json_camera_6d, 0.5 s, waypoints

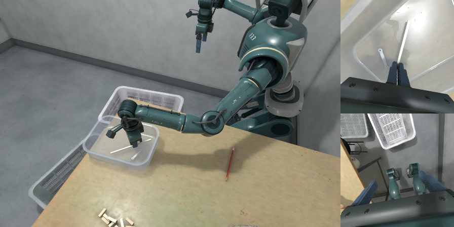R 159 -352 1117, -1 68 73, 36 -68 64, 110. L -153 129 934, -1 67 74, -40 -68 61, 5. Camera 804, 1 -68 -73
{"right": {"position": [0.159, -0.352, 1.117], "rotation": [-0.932, -0.271, 0.241, 0.362, -0.680, 0.637], "gripper": 0.110}, "left": {"position": [-0.153, 0.129, 0.934], "rotation": [-0.916, 0.289, -0.278, -0.401, -0.680, 0.614], "gripper": 0.005}}

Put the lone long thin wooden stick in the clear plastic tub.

{"right": {"position": [0.159, -0.352, 1.117], "rotation": [-0.932, -0.270, 0.241, 0.362, -0.681, 0.637], "gripper": 0.110}, "left": {"position": [-0.154, 0.138, 0.944], "rotation": [-0.916, 0.287, -0.281, -0.401, -0.680, 0.613], "gripper": 0.019}}
